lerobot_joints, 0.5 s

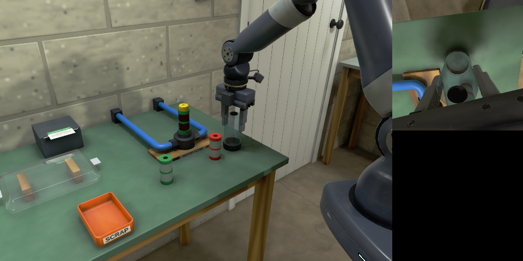R joints 61 40 88 0 52 -96, 284 -398 883, 0 0 -100, -58 81 0, 54. Torso joints 483. Base. Camera 555 407 1305, -17 -87 -47, -98 19 -1
{"j1.pos": 60.7, "j2.pos": 39.7, "j3.pos": 88.2, "j4.pos": 0.1, "j5.pos": 52.0, "j6.pos": -96.3, "grip.pos": 49, "t1.pos": 482.7, "forward.pos": 0.0, "left.pos": 0.0, "turn_left.pos": 0.0}

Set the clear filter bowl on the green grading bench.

{"j1.pos": 60.5, "j2.pos": 40.2, "j3.pos": 88.4, "j4.pos": 0.0, "j5.pos": 51.2, "j6.pos": -96.2, "grip.pos": 63, "t1.pos": 482.5, "forward.pos": 0.0, "left.pos": 0.0, "turn_left.pos": 0.0}
